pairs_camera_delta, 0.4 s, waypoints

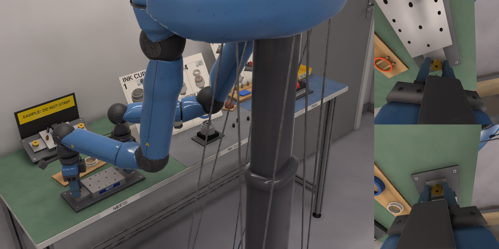R -225 157 1609, 5 87 50, 61 37 -70, 33. L -382 226 1504, 5 87 50, 15 49 -86, 33. Base. Camera 968, -5 -87 -50

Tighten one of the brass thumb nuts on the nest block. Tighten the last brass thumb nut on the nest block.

R: position x=+0 y=+1 z=-1 | L: position x=+1 y=-1 z=+0 rotation rx=+0.0 ry=-0.1 rz=-0.1 | base forward=+0 left=+0 turn_left=+0.0
